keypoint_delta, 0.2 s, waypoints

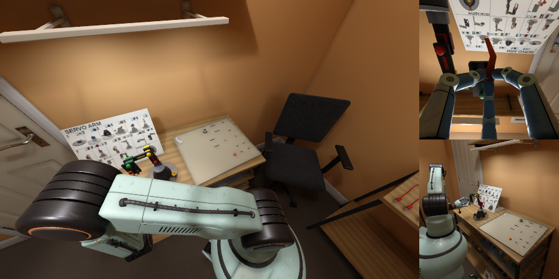R -339 572 280, -41 -3 91, -80 -46 -38, 12, tips 0 -14 145, 13 7 145, -12 7 145. Base. Head -48 48. Camera 1553, 0 74 67, 100 0 0

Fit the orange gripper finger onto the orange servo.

R500499503489496494508508503t500503499i495498498m505498498 B500500500
